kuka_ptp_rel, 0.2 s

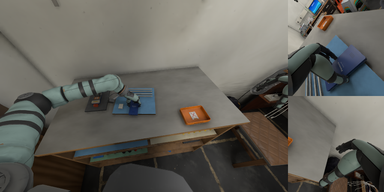R joints 56 113 -47 114 -102 58 -167, 460 -429 217, 0 0 -100, 100 0 0, 81, tips 13 -10 103, 18 89 104, 3 90 105. L joints 62 58 -61 100 115 -63 -23, 477 129 25, 0 0 -100, -9 100 0, 34, tips 13 -5 105, 13 -67 105, 5 -36 61. Torso joints 237. Base. Head 8 41. Camera 145 12 509, 65 11 -75, 15 -99 -2

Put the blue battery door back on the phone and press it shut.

L: PTP_REL {A1 1.20, A2 0.92, A3 0.26, A4 0.92, A5 1.19, A6 -0.86, A7 1.10}
L: GRIP(18.7)
L: SET_thumb({thumb_x 0.2, thumb_y -1.1, thumb_z 0.0})
L: SET_index({index_x 0.2, index_y 1.3, index_z 0.1})
L: SET_middle({middle_x 0.0, middle_y 0.0, middle_z -1.7})
